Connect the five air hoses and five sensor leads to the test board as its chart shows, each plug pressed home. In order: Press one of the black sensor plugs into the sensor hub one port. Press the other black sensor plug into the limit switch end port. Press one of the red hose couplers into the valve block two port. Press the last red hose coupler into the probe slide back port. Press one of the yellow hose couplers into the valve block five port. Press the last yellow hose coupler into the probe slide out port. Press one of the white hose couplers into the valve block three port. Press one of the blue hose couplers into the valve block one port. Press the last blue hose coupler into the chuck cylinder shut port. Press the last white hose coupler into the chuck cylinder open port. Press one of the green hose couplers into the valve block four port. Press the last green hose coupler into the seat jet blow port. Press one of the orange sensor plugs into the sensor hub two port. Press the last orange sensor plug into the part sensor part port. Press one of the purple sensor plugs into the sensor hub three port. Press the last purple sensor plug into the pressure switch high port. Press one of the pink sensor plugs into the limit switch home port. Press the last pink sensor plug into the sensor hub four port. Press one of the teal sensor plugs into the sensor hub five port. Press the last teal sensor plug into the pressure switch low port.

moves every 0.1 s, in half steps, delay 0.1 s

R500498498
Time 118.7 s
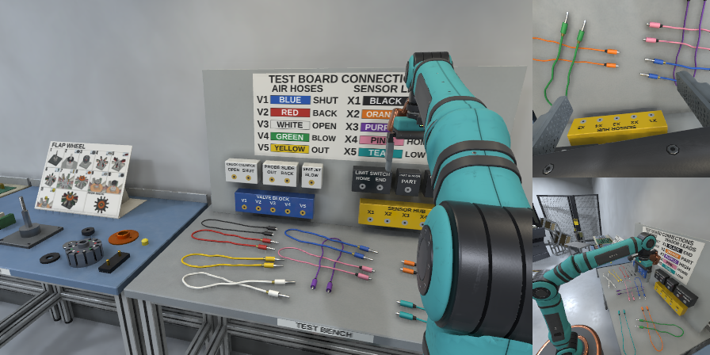C519 R590562438500600500401500514110

E496510
E486535
E474565
E465586
E464587
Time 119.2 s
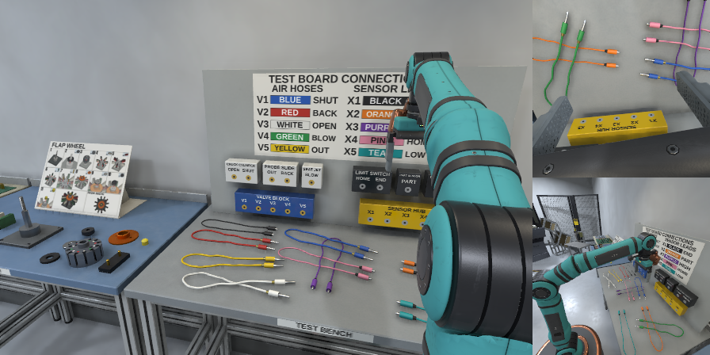C519 R590562438500600500401500514110

E473565
hold
hold
hold
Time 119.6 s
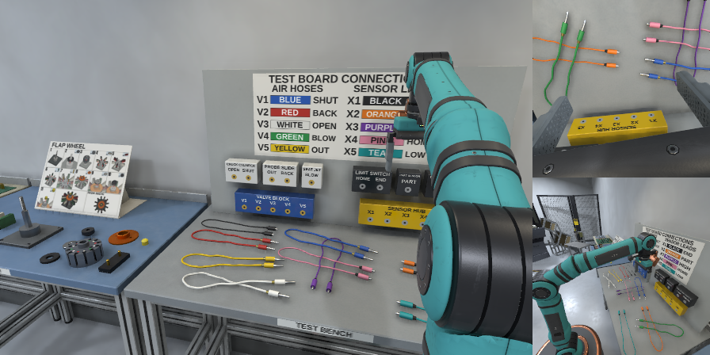C519 R590562438500600500401500514110

hold
hold
hold
R484500502504506499500
R469504509508514497495
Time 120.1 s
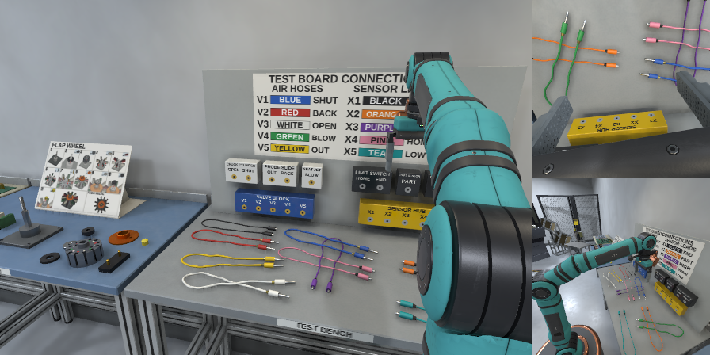C519 R590562438500600500401500514110

R450508514511524494500
R436510517515530493490
R427514522517534492500
R426516526519536493496
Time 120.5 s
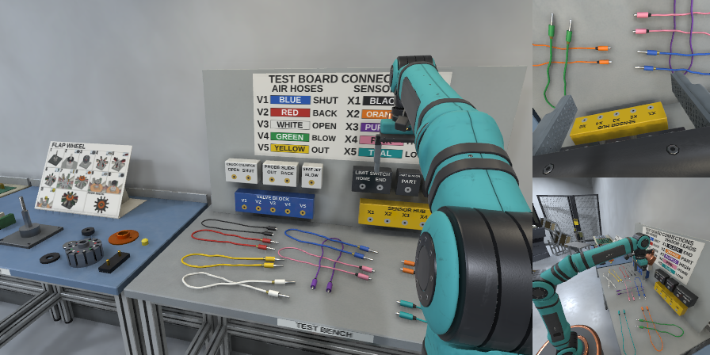C519 R580565442505600508405502532100

R428520530516536492500
R431522531518536491495
R432526534517536490500
R431528536517536489495
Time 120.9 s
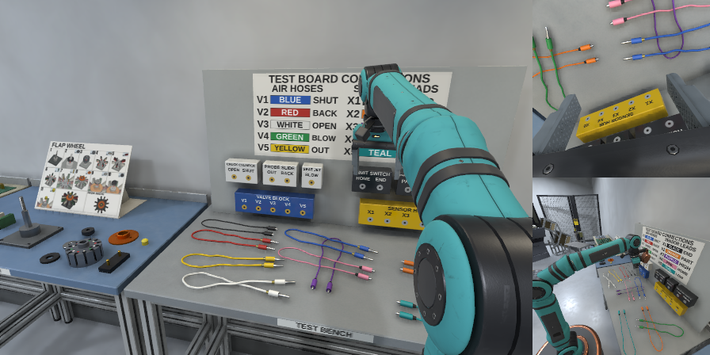C519 R567569448513598516415503553091

R431532537514534489500
R431536540515534490495
R429536542516534488500
R427536544515536487495
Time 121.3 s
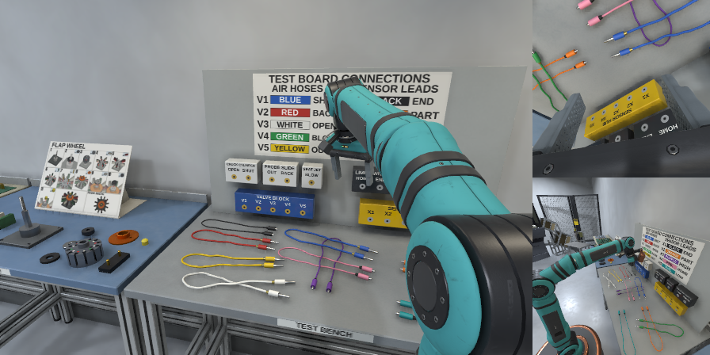C519 R556575455523595520427503568081

R425540546513536488500
R425546547512536487495
R426550548512536486500
R425550544511536486496
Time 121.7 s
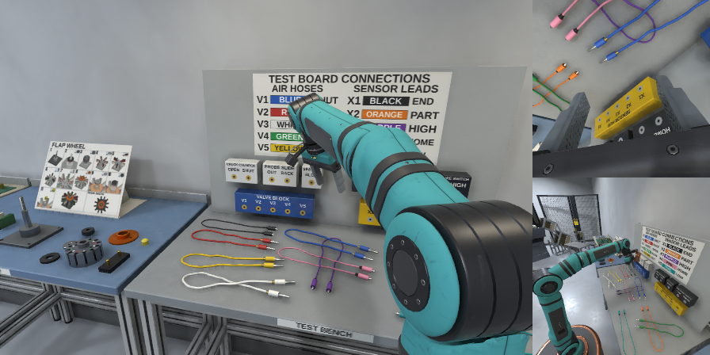C519 R541584464537590521447502585071

R427550545512536486500
R427550545511536485495
R427554546508534484500
R427558546506534485495
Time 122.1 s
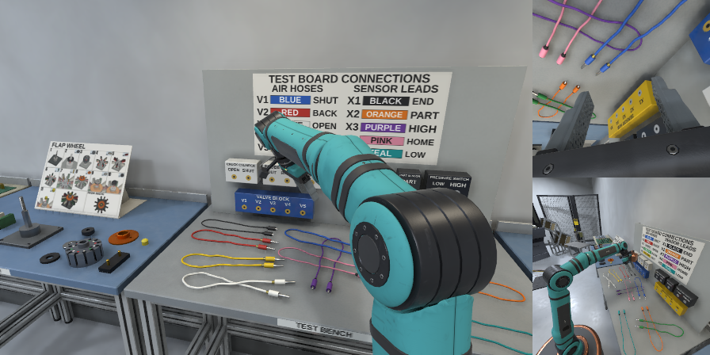C519 R529592472548586518465500594062

R427560545506534485500
R429560544504534487495
R430562545502532484500
R432566549501532484495
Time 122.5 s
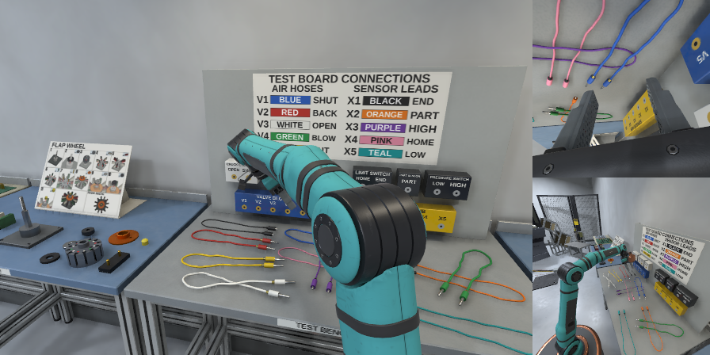C519 R514605481560579508488500599052

R437570551501532484500
R440572552500530484496
R445574553499530484500
R447574553498530482495
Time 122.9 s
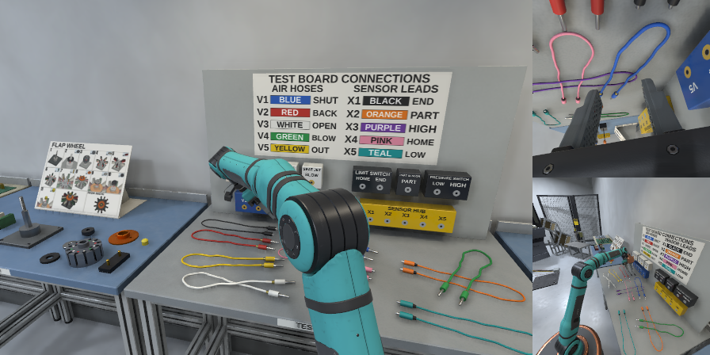C519 R503618491568573495507500600043

R453570549498528484500
R459562543497524484495
R470548534499520488500
R478536526499516492500
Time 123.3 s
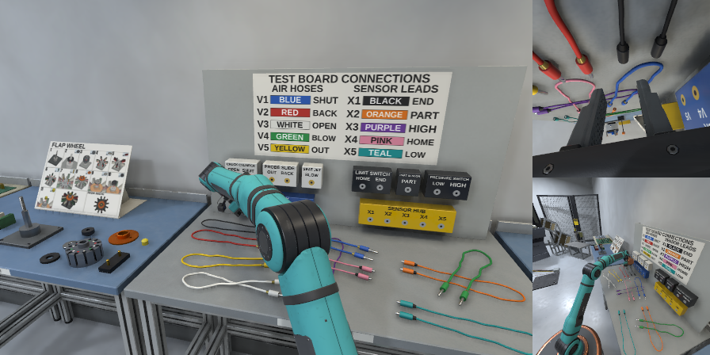C519 R495629499573566484521500598033

R488518514
R495506507500504498500
R500498500
hold
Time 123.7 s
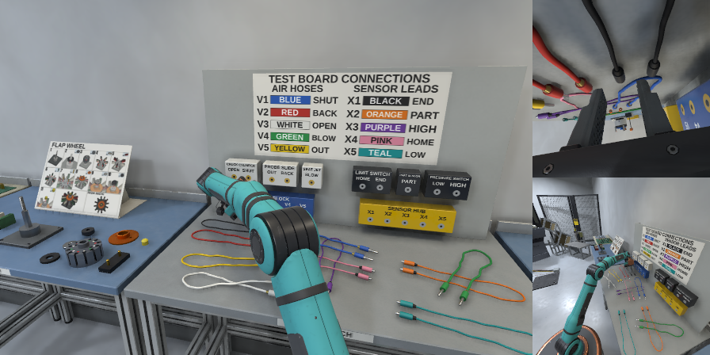C519 R493633502574564480527500596033

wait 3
R503494497
hold
R503494495
hold
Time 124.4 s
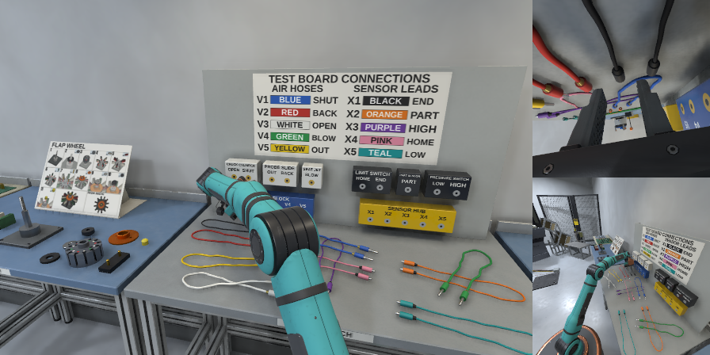C519 R493632502574564480527500596033

R502496498
hold
hold
R507498496
R513498495500502500500
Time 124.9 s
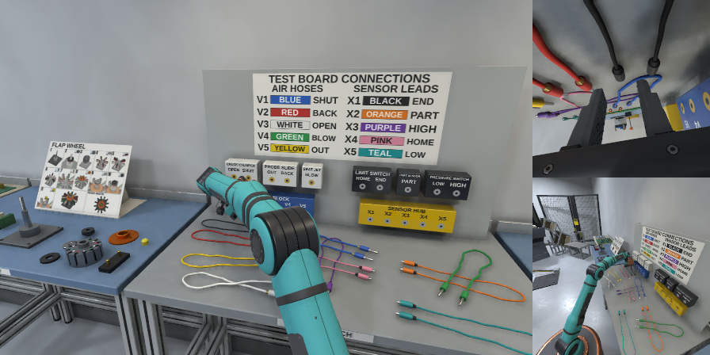C519 R493632502574564480527500596033

R521502491498504500500
R526506490498506500500
R528512489500506500500
R527516491500506500500
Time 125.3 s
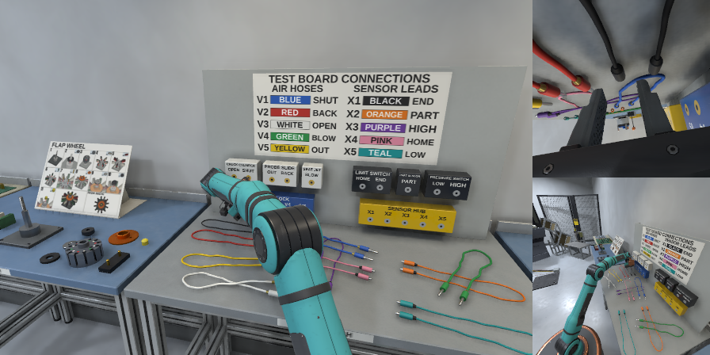C519 R497634500573564477529500596033

R519518493
R515520494
R509518495
R505512496
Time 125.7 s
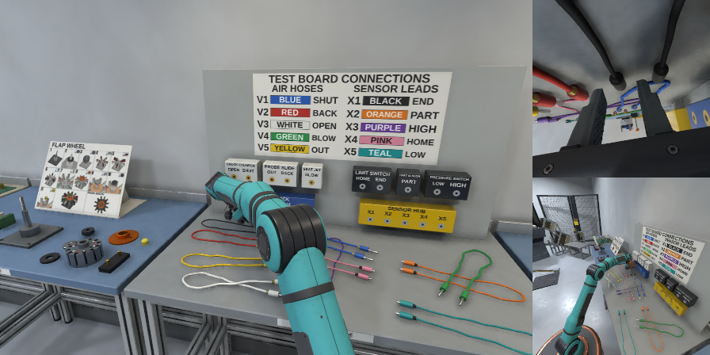C519 R500637500573564476531501595033

hold
R501500498
hold
R501498498501500502467
hold
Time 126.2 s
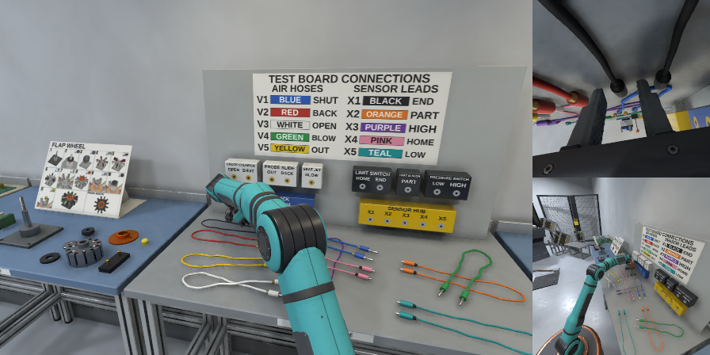C519 R500639500573564476531501595033

hold
hold
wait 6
R502480493
R503462487
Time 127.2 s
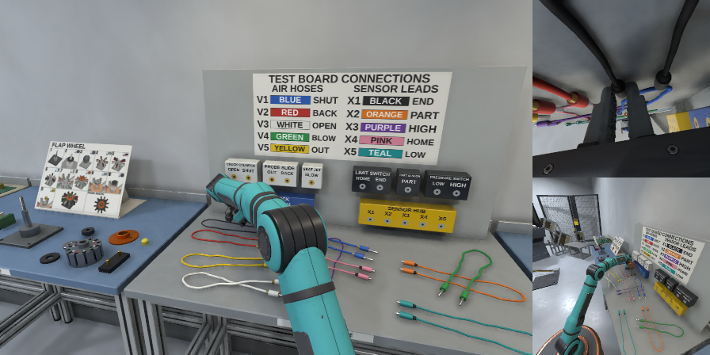C519 R500639500573564476531501595013

R508438477502496499500
R517426470502490499500
R538430465502478501500
R557444465502468501500
